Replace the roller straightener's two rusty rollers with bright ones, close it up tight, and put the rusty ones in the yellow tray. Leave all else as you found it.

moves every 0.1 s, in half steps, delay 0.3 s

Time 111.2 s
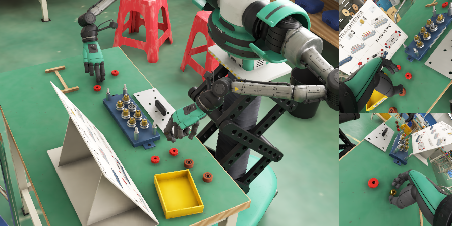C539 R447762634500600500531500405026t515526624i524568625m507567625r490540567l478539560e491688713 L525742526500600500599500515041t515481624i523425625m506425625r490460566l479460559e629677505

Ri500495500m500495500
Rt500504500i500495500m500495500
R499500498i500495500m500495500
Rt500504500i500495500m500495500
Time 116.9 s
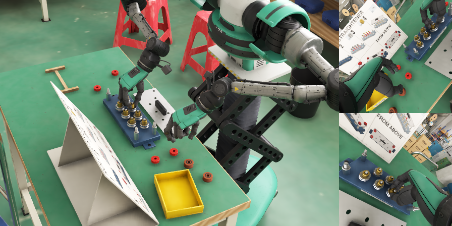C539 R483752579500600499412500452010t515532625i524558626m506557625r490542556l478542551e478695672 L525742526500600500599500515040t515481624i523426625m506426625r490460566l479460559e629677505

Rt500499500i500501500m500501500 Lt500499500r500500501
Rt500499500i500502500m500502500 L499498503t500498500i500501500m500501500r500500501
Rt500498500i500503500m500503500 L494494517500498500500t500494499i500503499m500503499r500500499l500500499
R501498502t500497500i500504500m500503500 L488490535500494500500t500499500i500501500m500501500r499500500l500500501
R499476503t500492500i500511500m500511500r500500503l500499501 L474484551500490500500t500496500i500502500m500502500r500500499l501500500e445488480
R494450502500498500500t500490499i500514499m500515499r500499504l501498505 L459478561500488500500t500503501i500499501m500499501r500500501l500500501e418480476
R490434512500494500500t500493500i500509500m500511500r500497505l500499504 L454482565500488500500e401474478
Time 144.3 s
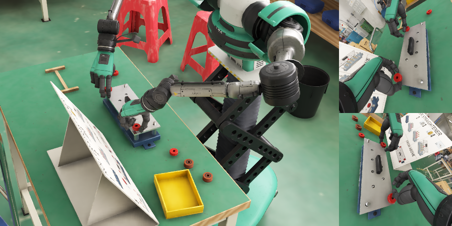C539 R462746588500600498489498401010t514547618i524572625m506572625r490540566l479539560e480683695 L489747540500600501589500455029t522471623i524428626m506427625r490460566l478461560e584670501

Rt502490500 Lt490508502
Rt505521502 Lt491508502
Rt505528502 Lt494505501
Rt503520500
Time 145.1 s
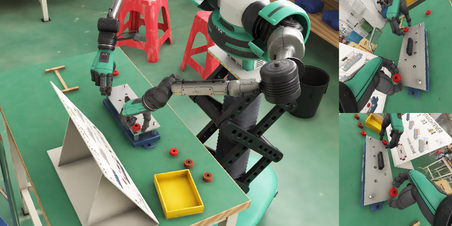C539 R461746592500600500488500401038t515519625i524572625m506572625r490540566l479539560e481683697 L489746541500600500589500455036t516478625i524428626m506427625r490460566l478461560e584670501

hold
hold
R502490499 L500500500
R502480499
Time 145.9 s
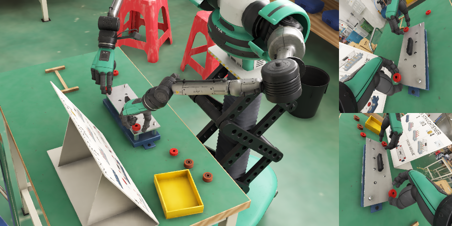C539 R462743592500600500488500401036t515521625i524572625m506572625r490540566l479539560e481682697 L489746541500600500589500455036t516478625i524428626m506427625r490460566l478461560e585670501

R500512500
R500506500
hold
hold
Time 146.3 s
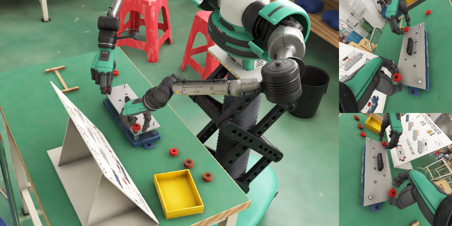C539 R461746592500600500488500401036t515521625i524572625m506572625r490540566l479539560e481683697 L489746541500600500589500455036t516478625i524428626m506427625r490460566l478461560e585670501

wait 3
R499500503
R498502505
hold
hold
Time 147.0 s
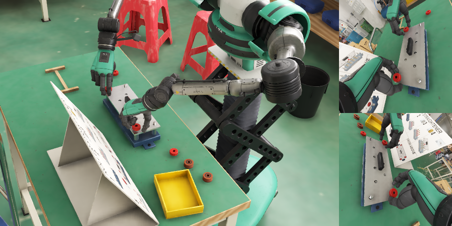C539 R461746592500600500488500401036t515521625i524572625m506572625r490540566l479539560e481683697 L489746541500600500589500455036t516478625i524428626m506427625r490460566l478461560e585670501

hold
R500498500t500506500i500496501m500495500 L476498492
R499498503 L451496489
Ri500496500m500495500 L445498506
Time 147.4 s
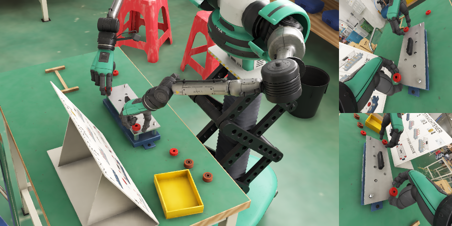C539 R461746592500600500488500401036t515521625i524572625m506572625r490540566l479539560e481683697 L489746541500600500589500455036t516478625i524428626m506427625r490460566l478461560e585670501

Rt500500499i500493500m500495500 L458498529
Rm500495500 L488498546t501497499e474490510
Ri500494500m500495500e499492498 L515498550e493482505
Rt500499500i500493499m500495500 L539500534t508498500e516484496
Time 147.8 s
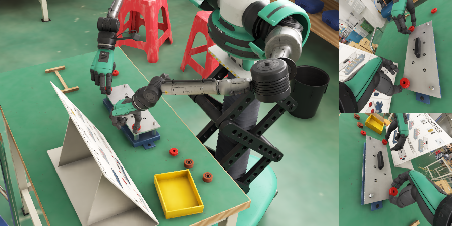C539 R461746593500600500488500401026t515525625i524567626m506566625r490540566l479539560e481683697 L480746541500600500589500455039t512482625i524428626m506427625r490460566l478461560e576671503

Ri500498500m500495500 L552504508t509504501
Rm500497500 L542508475t507508502
R503500501t500506499i499494498m500496498r500500499l500501499 L518506452t502510502
Rt501514497i498490497m499493496r500500497l501500497 L487504456t498507501
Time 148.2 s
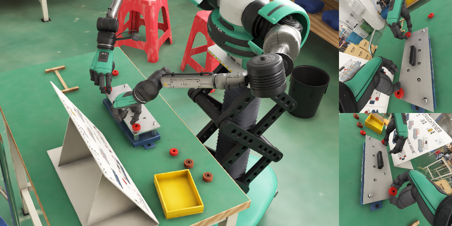C539 R460746593500600500488500401023t515524624i524562626m506561626r490540566l479539560e481682697 L485746548500600500589500454028t517471623i524428626m506427625r490460566l478461560e578668503

R503500503502504499500t502519495i498488496m499491495l501500497 L464502469t495505500
R503500503502532499500t502518495r500500497l501501497 L462500495t493500500
R501502504500562500500t502518495i498488496m500490496r500500497l501500497e504506509 L466498517t494496499
R501502504500580500500t503518495r500500497l500500498 L477498530t496493499e470492511
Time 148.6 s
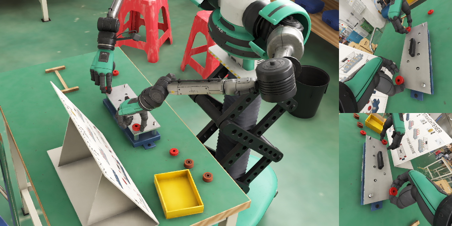C539 R461746593500600500487500401019t515527624i524561626m506560625r490540564l479539557e481682697 L484747540500600500589500455043t520485625i524428626m506427625r490460566l478461560e580670502

R500502504500592500500t505518495m500488495r500500497l500500498 L498498539t500491499e484484508
R500502504500600500500t508517496r500500497l500500498 L518496542t504491500
R498502505501608502500t510518495i498491497l500501498 L539498530t509492500
R498502507501614502500t512518495i498492497r500501497l500501498 L555504509t514498501
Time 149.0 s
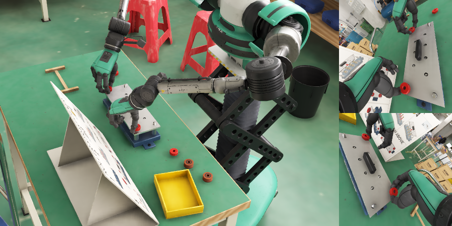C539 R461746592501600500438501421017t509528623i524558625m507562626r490540560l479539555e481683696 L479747544500600500589500455040t506483623i524428626m506427625r490460566l478461560e574669504

R498500507503616501500 L545506476t512507503
R498500507503608501500e487526406 L520506452t507514504
R498500507504570500500t514517496i496491497m498485494r499501499l500501499 L486504454t499515503e503508497
R501500502503528501500 L463502469t494512502e477504507
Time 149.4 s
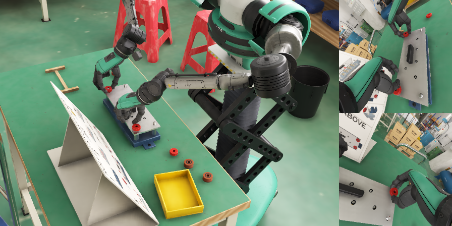C539 R461746592501600498401501489016t509529623i526558625m507563626r490541557l479540552e478689681 L487746546500600500589500454024t521467622i524428626m506427625r490460566l478461560e580668502

Rt516517495i496488495m499487494r499501499l500501499 L452498499t493505500
Rt517517495m500490495r500502499 L460498528t492497500
L488500546t494491499
L515498550t500485499
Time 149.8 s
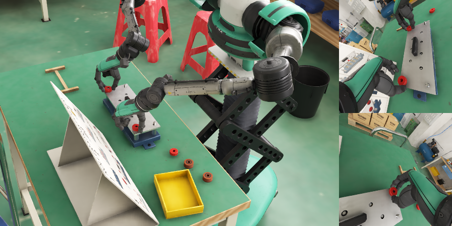C539 R460746593499600500402500519015t508529623i525559626m506559625r490542556l478541551e477691674 L481747540500600500589500455048t520490625i524428626m506427625r490460566l478461560e577669503

L537498535t509484500
L549500515t519484501e531486490
L542500492t523486502e534494489
L526498477t527488502e529500491
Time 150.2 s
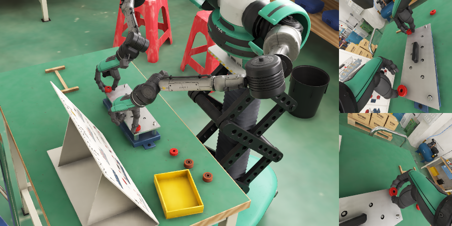C539 R460747593500600500402500519016t508528623i525559625m506559625r490543556l478542551e477691674 L482747546499600499589500454042t494485621i524428626m506427625r490460566l478461560e576668504

L494498472t526486499
L468498478t518489498
L456500498t510490497
L454498515
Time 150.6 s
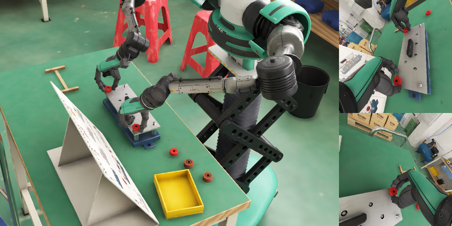C539 R461746593499600500402499519016t509529623i525560625m506559625r490543556l478542551e477691674 L487747541500600500589500454036t518479625i524428626m506427625r490460566l478461560e581668502

L464498535t499480497
L483498550t502474497
Ri496486495 L511498551t507474496
L536498533t501494499e514480497
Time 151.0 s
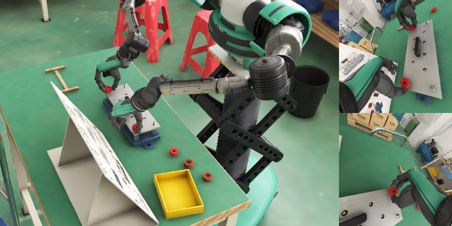C539 R461747593499600500402499519016t509529623i525560625m506560625r490543556l478542551e477691674 L479747541500600499589499454046t516489625i524428626m506427625r490460566l478461560e574669504

L545496504t493508502
L541496484t493513503
L528500468t495511502
L513502461t496507501
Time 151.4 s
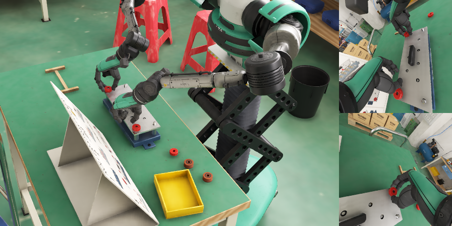C539 R460746593500600500402500519016t509528623i524560625m506559625r490543556l478542551e477690673 L484746548500600500589500455025t520468622i524428626m506427625r490460566l478461560e576666504

L507500467t496504501
L509498479t495503500
L508500493t499500500
hold
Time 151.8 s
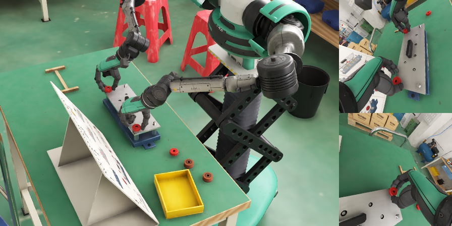C539 R460747593500600500402500519016t509528623i524560625m506559625r490543556l478542551e477690674 L488746542500600500589500455036t516479625i524428626m506427625r490460566l478461560e583668502

L500502500
Lt501499500
Rm500492496
hold
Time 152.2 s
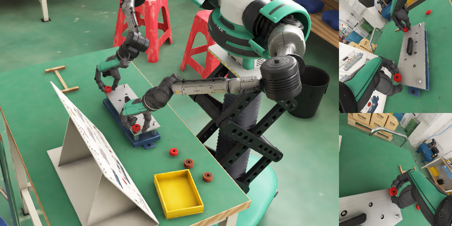C539 R460747593500600500402500519016t509528623i524560626m506559625r490543556l478542551e477690673 L489746541500600500589500455037t514479625i524428626m506427625r490460566l478461560e584668501

hold
hold
L499500503
L497500503
L497500503
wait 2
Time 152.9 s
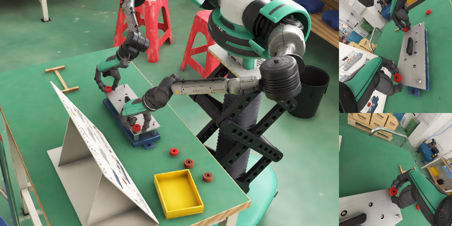C539 R461746593500600500402500519016t509528623i524560626m506559625r490543556l478542551e477690673 L489747541500600500589500455036t515479625i524428626m506427625r490460566l478461560e583668501

hold
Rt508509498i498493498m500496498 L500500500t500494500i500506500m501505500
R499500498t499500500i500499500m500499500
Rt500499500i500501500m500501500 L498500501t500495500i500506500m500505500
R502500499t501498500i500502500m500501500 Lt500495500i500506500m500505500
Rt502498500i500503500m500502500 Lt500500499i500506500m500505500
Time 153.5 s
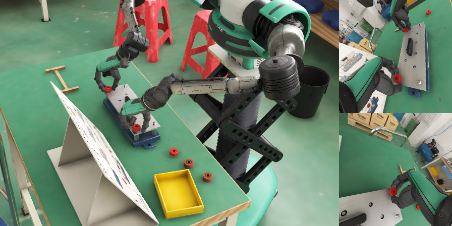C539 R461746593500600500402500519017t509528623i524560626m506560625r490543556l478542551e477690673 L489747541500600500589500455031t515476625i524431626m506430625r490460566l478461560e583668502

R500494500t502497500i500503500m500503500 L499498498i500506500m500505500
R500472504500496500500t503493501i500511500m500511500r500498504l500499503 Li500507500m500505500
R500450511500490500500t504495501i499510499m500513500 Li500501499m500505500
R500456523500480500500t504498501i499506499m500508500r500498507l501498506 L500498500t500500501m500503500
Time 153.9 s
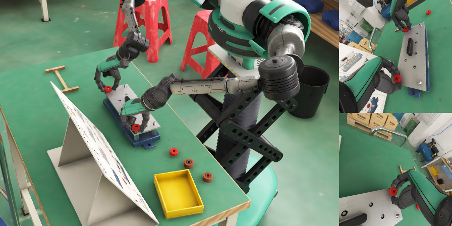C539 R461746593500600500402500520022t509526623i525563626m506562625r490543556l478542551e477690673 L488747541500600500589500455022t515474625i524438626m507436625r490460566l478461560e583668502

R503474535499468498500t503500500m500502500r500500504l500499504 Lt500492499i499507498m500503498r500500499l501500499
R501488542499464498500t502501500r500500504l500500503 Lt501486497i498510498m499505497r500500497l501500497
R502494544500464500500r500500502l500500502 L502500499500504500500t501485496i498510497m499506496
R502500538500468500500r500500502 L502500499499528498500t501485496i498511497m499507497r500500497l501500497
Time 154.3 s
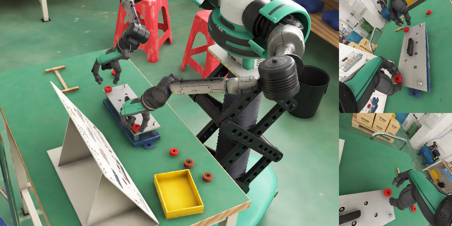C539 R461739597500600500400500509038t513521624i524573625m506574625r490541561l478540555e478687682 L488746541500600500589500455022t515476625i524439626m507439626r490460566l478461560e583668502

R501502532500472500500r500500502 L502500499499554498500r500500497l501500497
R502504527500476500500l501500501 L502500499500568500500t501484496i498512496m500508497
R501504532500474500500r500499501 L502500499501582502500t501482495i497513496m500509497r500500497l500500498
R502506540500468500500 L502500499500598500500t501480494i497514495m500510496r500499497l500500498
